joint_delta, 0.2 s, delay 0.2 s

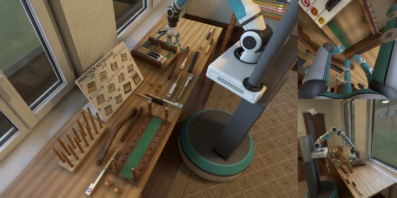R joints 4 45 98 0 38 75, 605 -35 111, -2 1 -100, 18 -98 -1, 32, tips 0 -24 147, 113 -37 129, 14 19 147, -14 20 146, -111 -36 131. Torso joints 672. Base. Camera -171 982 1017, 44 -45 -77, -71 -71 0

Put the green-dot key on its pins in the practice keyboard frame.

R381450619505425593499t500500500i500500500m500500500r500500500l497499497 B500500500
